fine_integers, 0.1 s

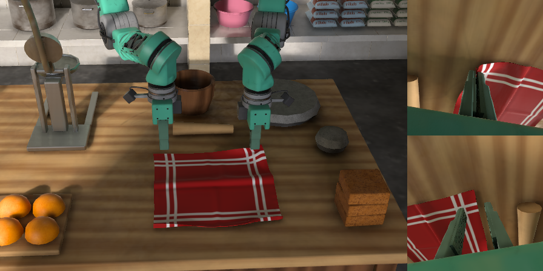R 428 -85 32, 6 0 -100, -100 -2 -6, 34. L 446 138 23, 6 0 -100, 100 2 6, 2. Base. Camera 1540 -42 807, -83 4 -56, 5 100 0
42803,-8499,3245,-22154,21639,-640,3401,44578,13838,2293,21658,22124,694,162,0,0,0

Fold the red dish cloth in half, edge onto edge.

42976,-8722,2045,-22175,21642,-644,3342,44566,13843,2260,21658,22124,695,0,-7,-10,0
